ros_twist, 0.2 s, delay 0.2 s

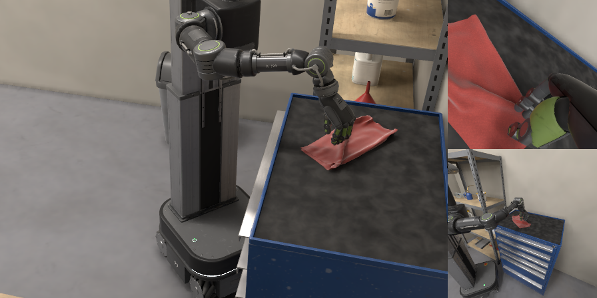R 606 -15 1025, -21 -10 -97, 89 40 -23, 18, tips 17 33 113, 24 66 113, 7 67 114, -11 67 111, -27 68 99. Camera 1634 -1031 1976, -68 44 -58, 53 85 2

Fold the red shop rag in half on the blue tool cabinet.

twist: {linear: {x: -0.024, y: 0.012, z: 0.009}, angular: {x: -0.01, y: -0.03, z: 0.20}}
gripper: {position: 0.018}
thumb: {thumb_x: 0.000, thumb_y: 0.000, thumb_z: 0.000}
index: {index_x: 0.000, index_y: 0.000, index_z: 0.000}
middle: {middle_x: 0.000, middle_y: 0.000, middle_z: 0.000}
ring: {ring_x: 0.000, ring_y: 0.000, ring_z: 0.000}
little: {little_x: 0.000, little_y: 0.000, little_z: 0.000}
